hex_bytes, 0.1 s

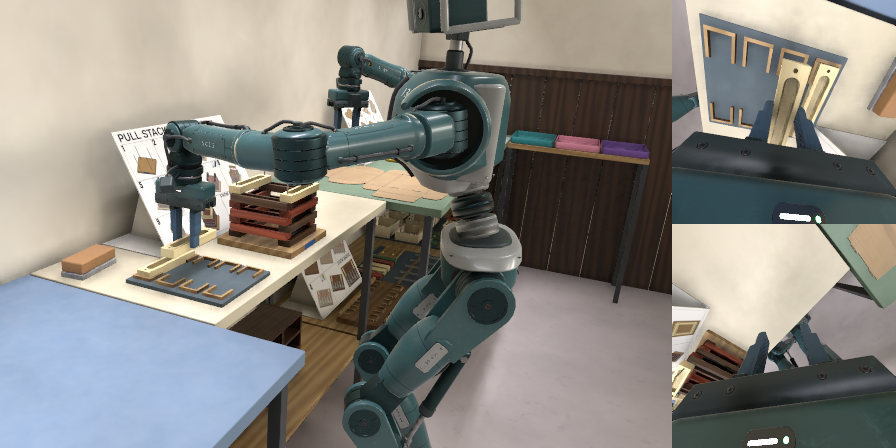R 45 260 1698, 0 100 1, 86 0 51, 45. L -278 408 1127, 0 100 0, -93 0 37, 30. Base. Camera 493, 2 30 95, 100 -6 0

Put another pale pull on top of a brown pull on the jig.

80080080080080080097F7957E47AB8027FF73AD1C800800800
